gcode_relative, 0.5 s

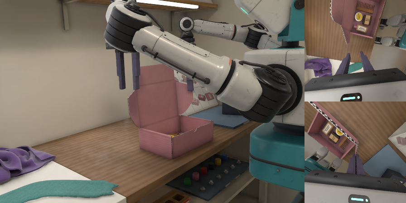R 497 -147 199, -9 0 -100, 52 -85 -5, 2. L 491 204 256, 0 0 -100, -95 -32 0, 39. Base. Camera -168 806 380, 67 -72 -20, -74 -67 -4

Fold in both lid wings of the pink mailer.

T1 G91 G1 X-7.0 Y18.7 Z0.4 A-1.9 B-0.3 C-18.8 S0.2
